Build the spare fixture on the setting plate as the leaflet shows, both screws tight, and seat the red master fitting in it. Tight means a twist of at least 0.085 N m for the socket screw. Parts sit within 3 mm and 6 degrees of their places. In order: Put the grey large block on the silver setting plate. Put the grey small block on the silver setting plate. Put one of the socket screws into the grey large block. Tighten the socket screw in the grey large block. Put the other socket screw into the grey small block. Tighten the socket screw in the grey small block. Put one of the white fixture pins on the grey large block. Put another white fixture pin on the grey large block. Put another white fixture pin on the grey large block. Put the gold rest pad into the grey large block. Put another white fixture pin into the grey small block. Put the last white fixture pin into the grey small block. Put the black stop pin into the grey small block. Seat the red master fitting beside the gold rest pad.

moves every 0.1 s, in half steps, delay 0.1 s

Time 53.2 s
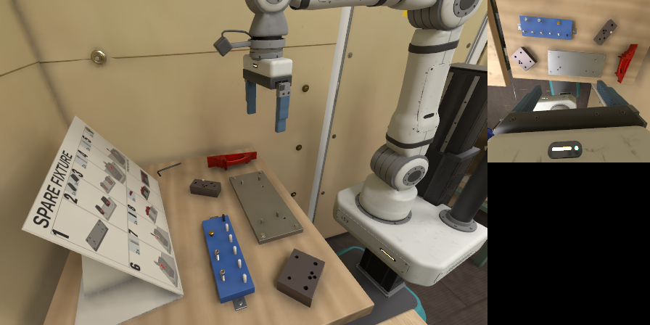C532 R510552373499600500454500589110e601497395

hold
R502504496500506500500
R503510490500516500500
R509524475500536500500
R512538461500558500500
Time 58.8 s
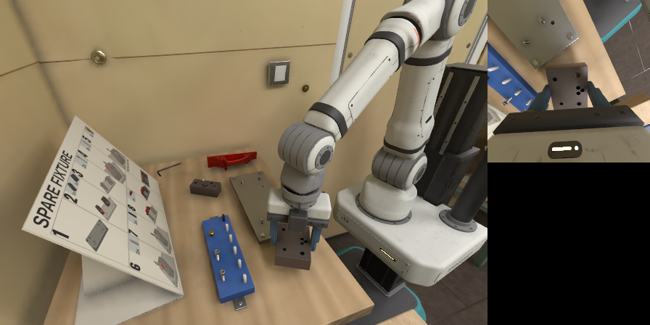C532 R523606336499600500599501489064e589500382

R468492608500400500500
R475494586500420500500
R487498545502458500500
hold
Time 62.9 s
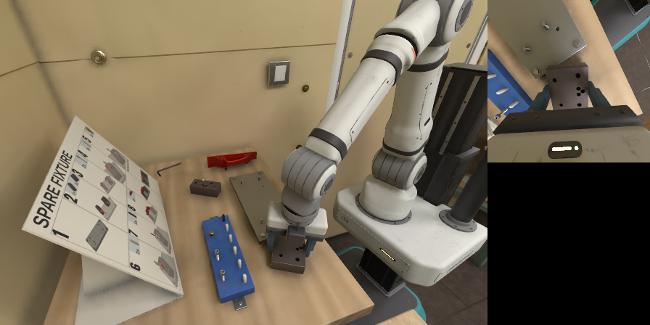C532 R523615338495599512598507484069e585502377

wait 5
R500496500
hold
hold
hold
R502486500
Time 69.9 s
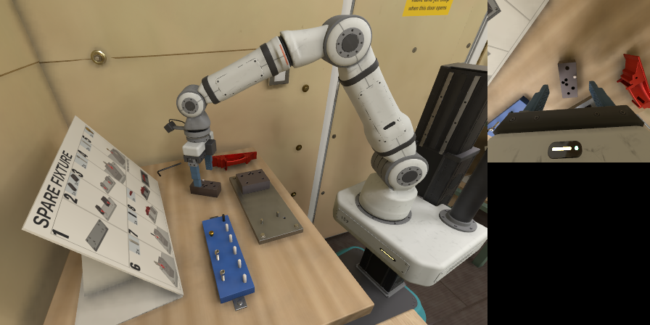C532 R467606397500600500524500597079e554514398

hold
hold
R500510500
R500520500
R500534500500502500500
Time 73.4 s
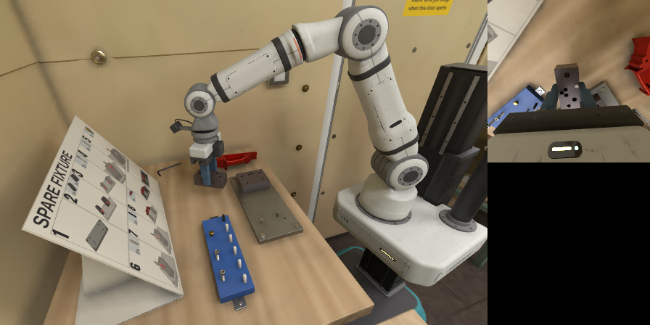C532 R477603386499600500524500597039e565508393

R592488427500476498500
R599488436500464498500
R603486442500454500500
R603486448500450500500
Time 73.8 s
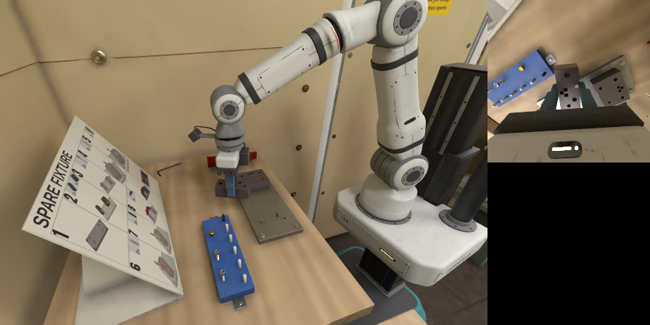C532 R493601374500600500509500600039e576503391

R597490452500450498500
R580506463498458498500
R557522473498468498500
R531532484500482498500
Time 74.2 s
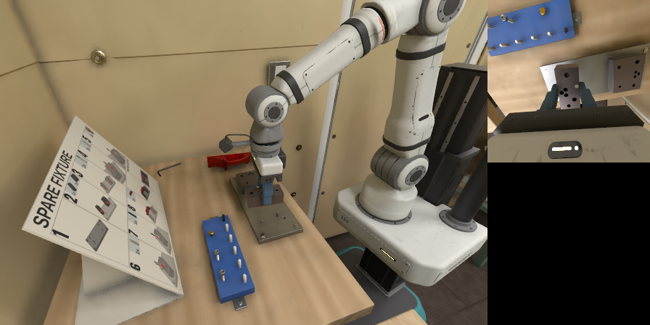C532 R513600364500600500474500597039e592498391

R514532493500492500500
R504524498
R502514500
R500504500
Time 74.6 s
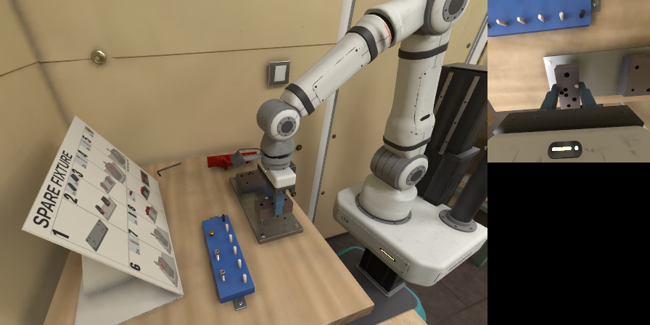C532 R516606362500600500469500595039e591499390

hold
hold
hold
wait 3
R500508500
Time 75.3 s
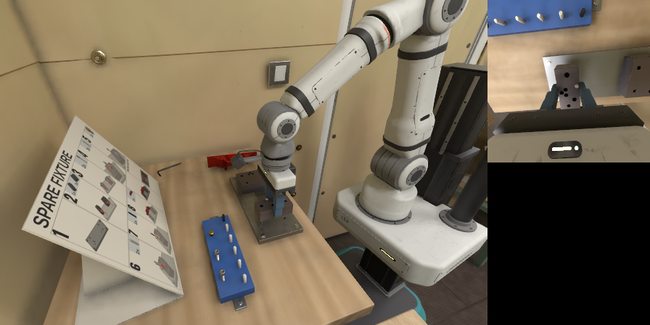C532 R516606362500600500469500595039e591499390

R500516500500498500500
R500524500
R502524500
R502522500
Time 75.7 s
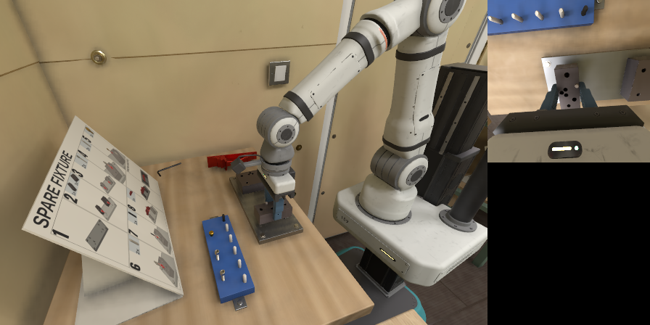C532 R516610362500600500468500595039e590499390

R502524500
R500526500
R498512500500500500500
hold
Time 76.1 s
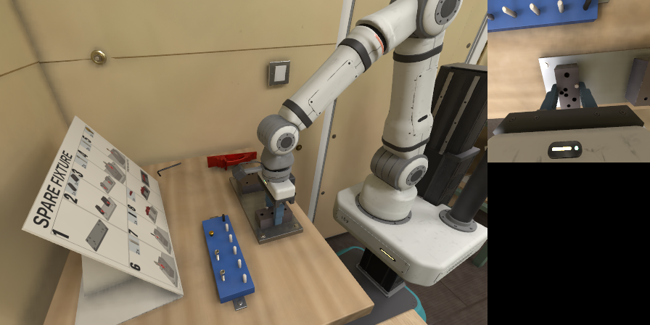C532 R517613362500600500468500595039e587500389

hold
R498506500500500500513
hold
hold
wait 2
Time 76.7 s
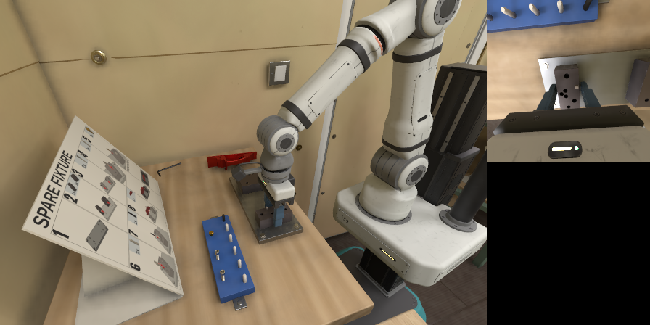C532 R516614362500600500468500595052e587500388

hold
R500496500
R500488500
R500474500
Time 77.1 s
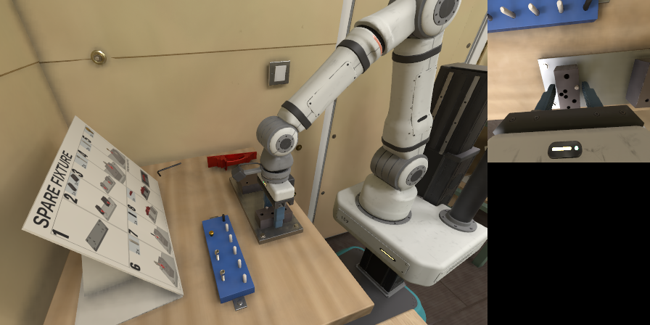C532 R516614362500600500468500595052e587500389

R500452498
R496436496500496500500
R483436485500480500500
R464448470500460500469
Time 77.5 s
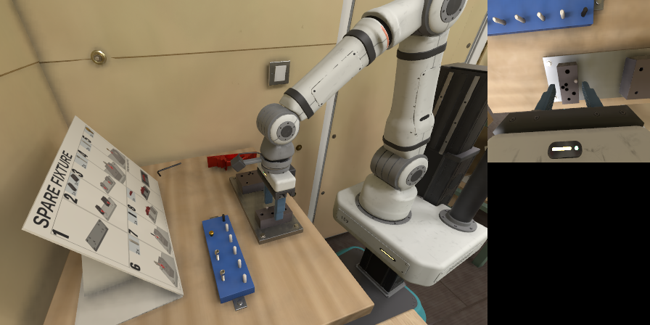C532 R516606362500600500467500595052e591499390

R443470451500438500500
R428490438500422500500
R420502430500414498500
R418504429500410500500
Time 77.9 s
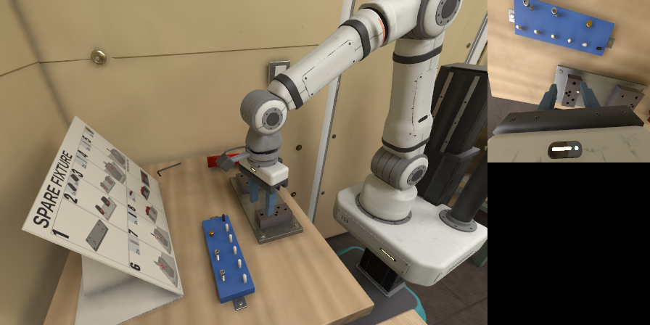C532 R504599351500600500429500570037e580502384

R420502430500412500500
R426502434498416500500
R435506444498428500500
R449512457498442502500
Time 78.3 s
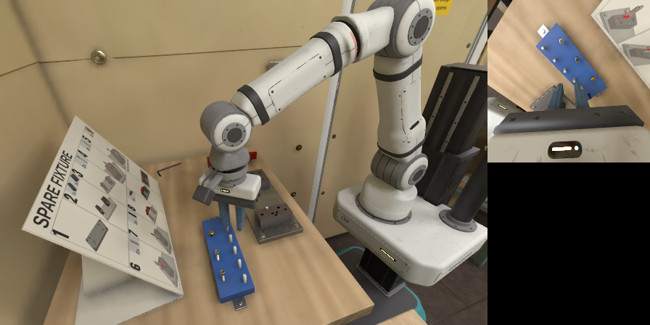C532 R489599338501600500402501518021e566510375

R468518474500464502500
R483524487500480502500
R494520494
R498514498
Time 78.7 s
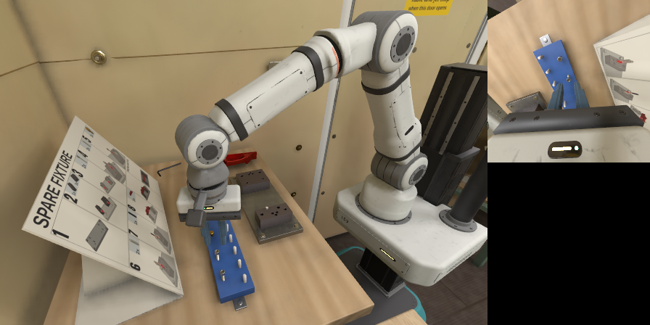C532 R483603333500600501400500495021e562513373

hold
hold
hold
hold
hold
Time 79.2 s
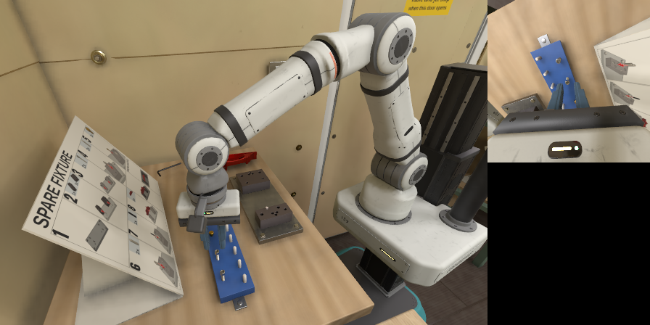C532 R483605332500600501400500494021e561514372

R502508498
R504516498498500498500
R504524498
R502522498
R502518498
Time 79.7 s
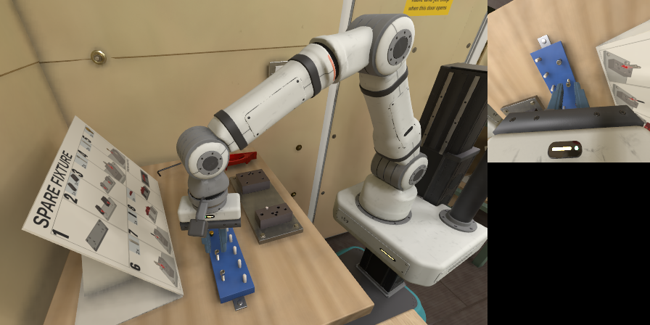C532 R483607332500600500400500494021e560514372

R502512498
hold
hold
R500500500500500500479
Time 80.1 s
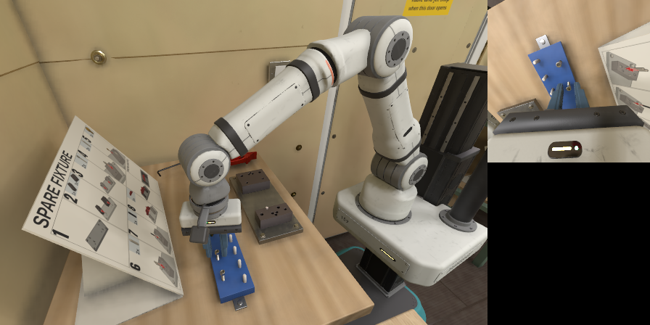C532 R483610332500600500400500494021e560515371

hold
hold
hold
hold
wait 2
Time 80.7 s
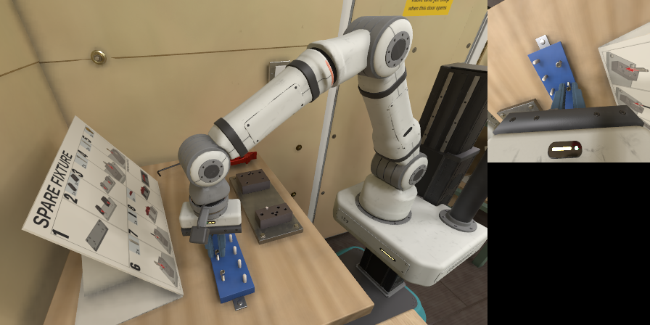C532 R483610332500600500400500494009e560515371

hold
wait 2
R500486502
R500470502
R500446500
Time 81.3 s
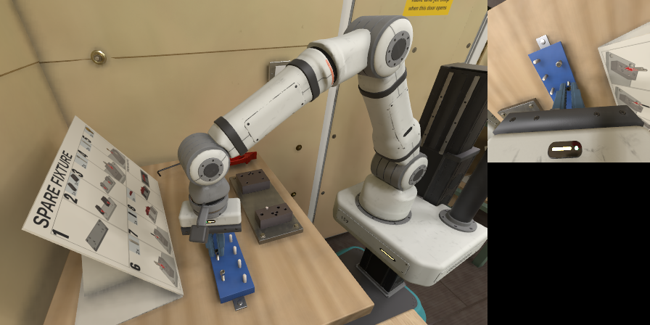C532 R483609332500600500400500494009e560515371

R502430502
R507424514500492500500
R516432533500482500500
R528456561500468500500
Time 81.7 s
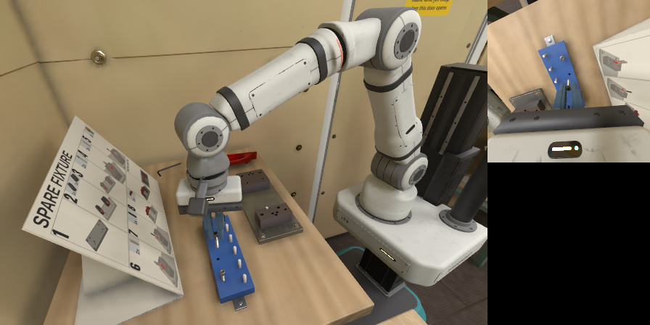C532 R484595333500600500400500491009e563512374

R537480584500454500500
R546494602500444500500
R548498609502440500500
R551500613502438500500
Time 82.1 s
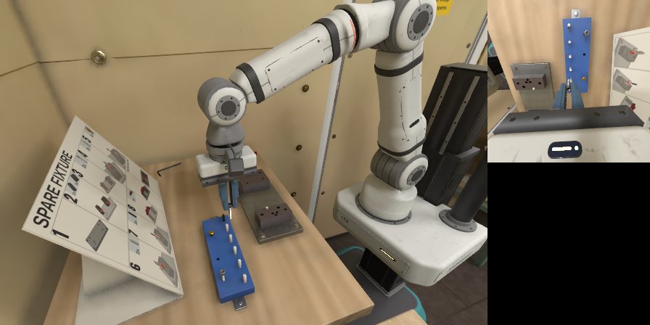C532 R493591353500600499411500455009e576504385

R551500613502438500500
R551500613500438498500
R551498613500438498500
R548498609500438500500
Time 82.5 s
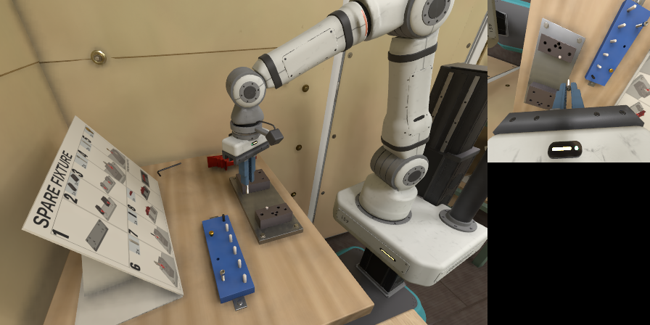C532 R502591376500600499438500422009e588499393

R546500606502440500500
R539502590502448500500
R530508572502460500500
R519516547500474500500
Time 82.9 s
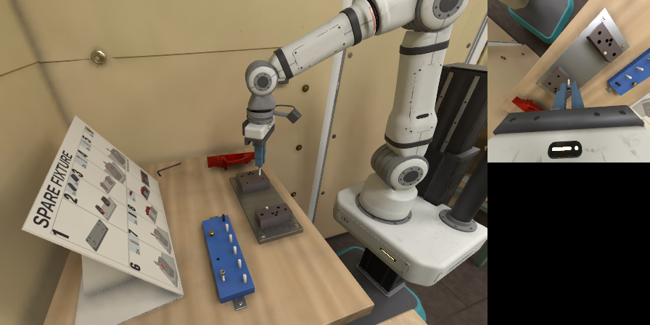C532 R510592393500600500467500406009e595498397

R511524525500486500500
R503522510
R500514504502498500500
R500506502
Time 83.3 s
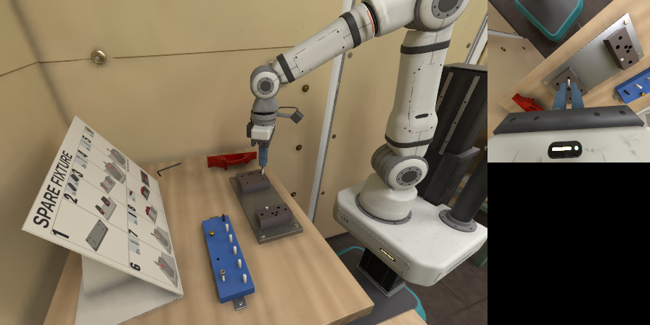C532 R512596398500600500476500403009e596498398

hold
hold
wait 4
R500508500
R502516500
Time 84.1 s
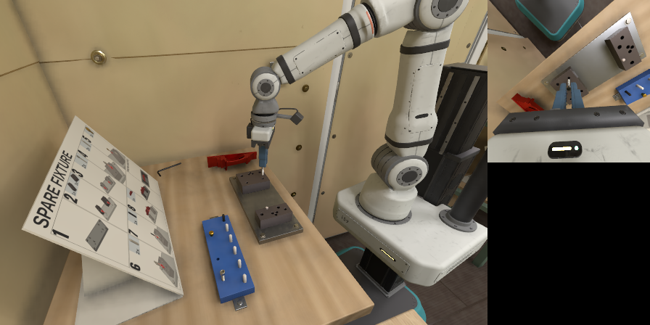C532 R512596398500600501476500403009e596498398

R502520500
R500518500498500500500
R500514500
R500510500
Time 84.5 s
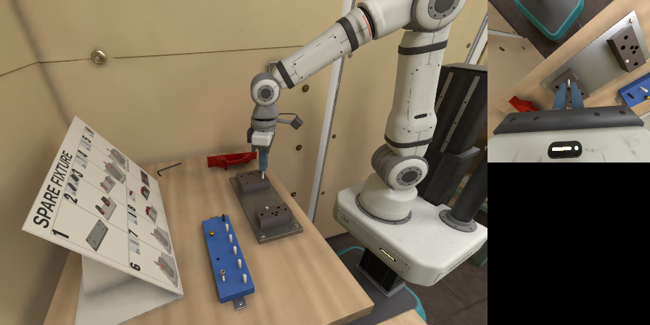C532 R512600398500600500476500403009e595498398

hold
R500502500
hold
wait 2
R500510500
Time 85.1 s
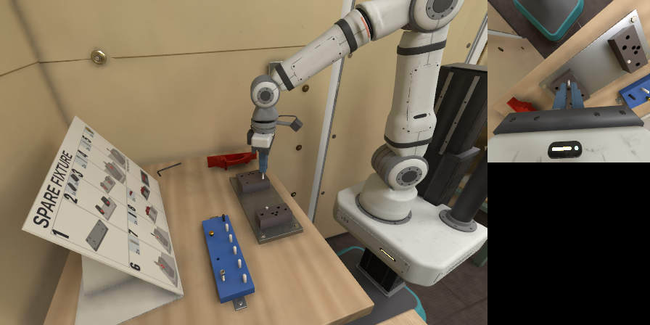C532 R512601398500600500476500403009e594498398

R500522500
R500532500
R500532500
R500524500
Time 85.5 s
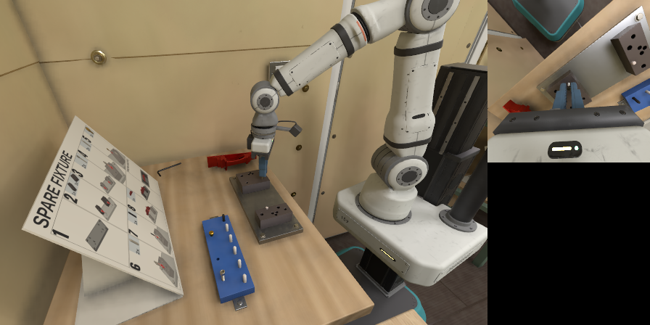C532 R512606398500600500476500403009e591498398

R500514500500506500500
R498506500500534500500
R498506500500566500500
R498506500502598500500
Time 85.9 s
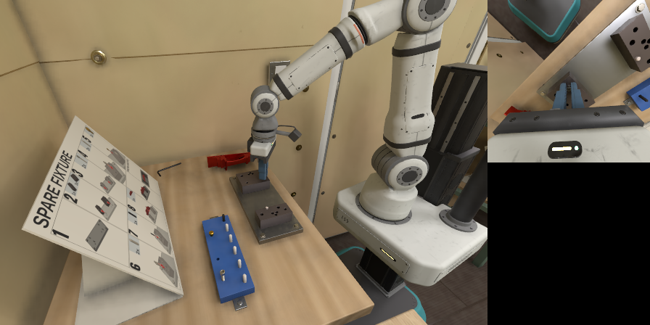C532 R512607398500600500456500410009e591499398

R498506500502616500500
R500506500500624500500
R500506500500626500500
R500506500500628500500
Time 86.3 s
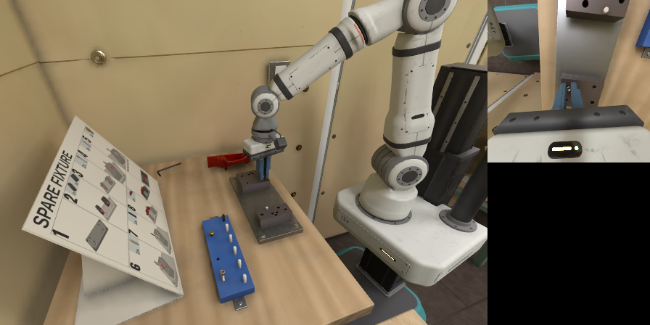C532 R512607398499600499404499471009e591498398

R500506502502628498500
R500506502500626498500
R502506502500626498500
R502506502500628500500
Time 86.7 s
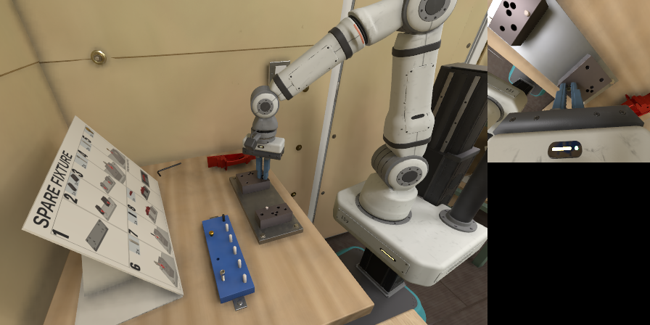C532 R512608398499600499416500554009e591499398

R502506502502628498500
R502506500500626498500
R504506500500626498500
R504506500500626498500
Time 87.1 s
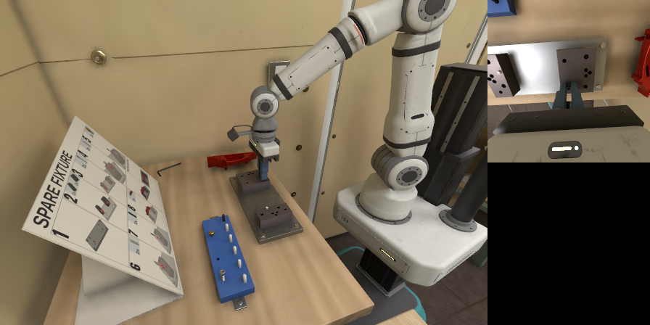C532 R511608398499600500477500597009e591499398

R504506500500628498500
R504506498500628498500
R504506498500628498500
R504506498500626498500
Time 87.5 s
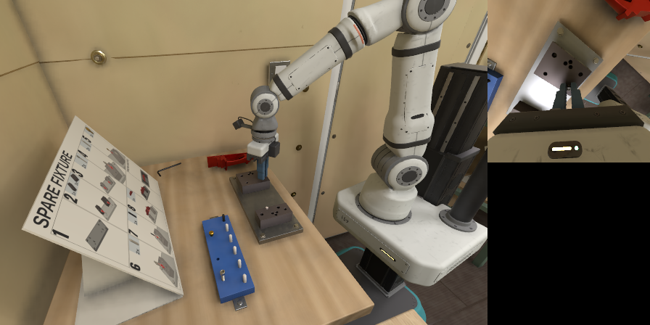C532 R512608399499600500568500574009e591499398

R504506498500626500500
R502506496500626500500
R502506496500628500500
R502506496498628500500
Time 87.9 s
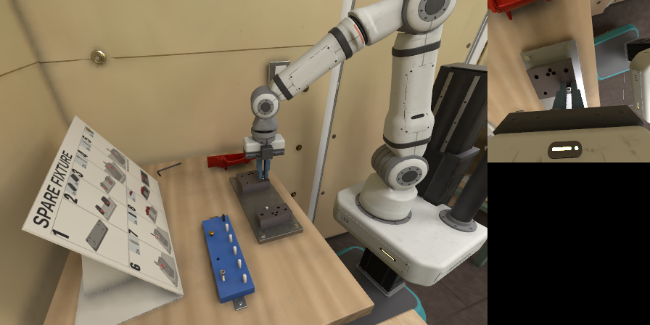C532 R512608399500600501600500507009e591499398

R502506496498626500500
R500506496500626500500
R500504496500624498500
R500504496500612500500
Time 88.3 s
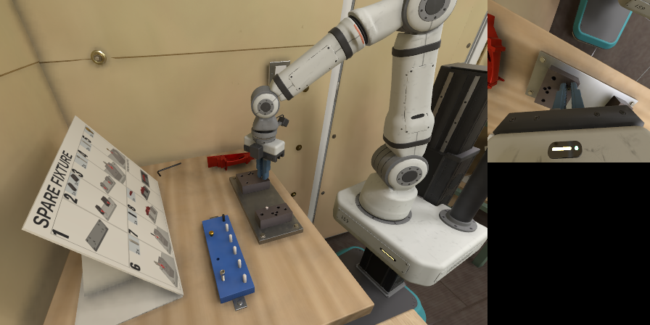C532 R512608399500600501570501429009e591499398

R500504498500594500500
R500504498500558500500
hold
hold
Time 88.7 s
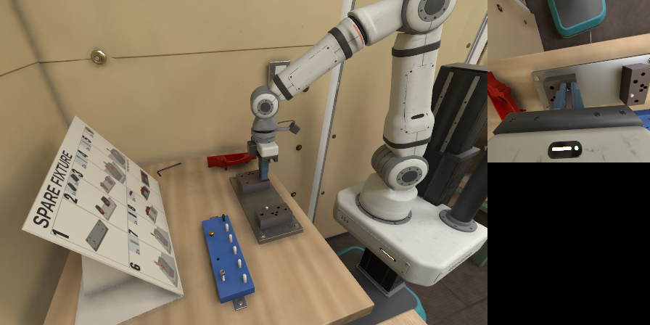C532 R512608399500600500523500403009e591499398

hold
R498504498498500500510
R498504498498500500507
hold
hold
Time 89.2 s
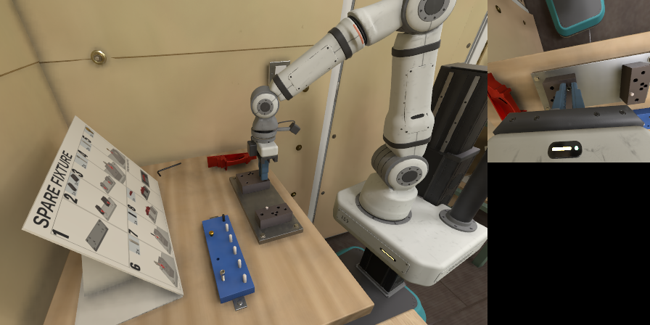C532 R512608398500600500523500403016e590499398

hold
hold
R500500500500482500500
R500500500500450500500
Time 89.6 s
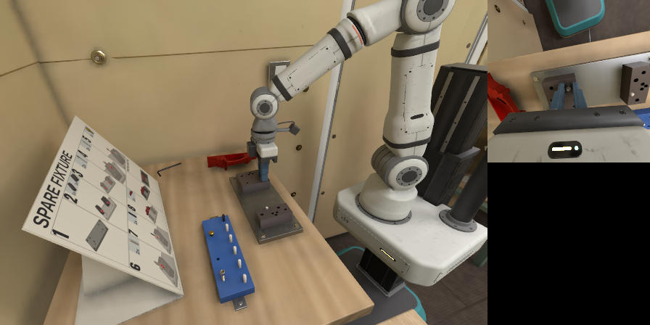C532 R512608398500600500523500403016e590499398

R502500500500416500500
R500498500500392500500
R500498500500380500500
R500498500500376500500
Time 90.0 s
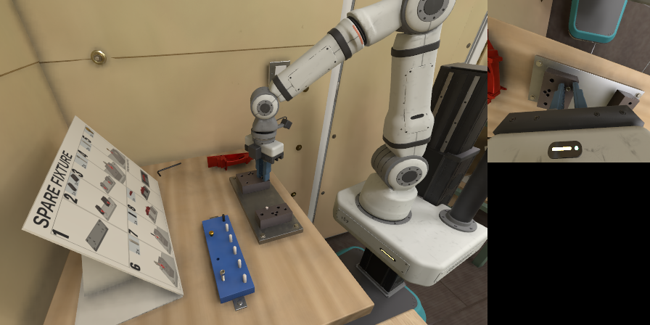C532 R512608398500600500581500442016e590499398

R500500500498376500500
R500500500498374500500
R500500500500374500500
R500498500500374500500
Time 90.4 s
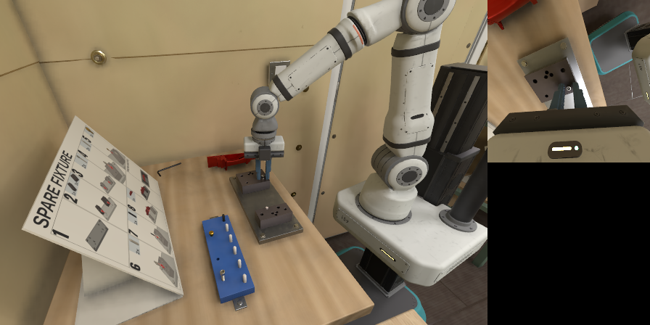C532 R512608398500600500597500524016e590499398

R500498500500376500500
R500500502500376500500
R500500500500374500500
R500500500500374498500
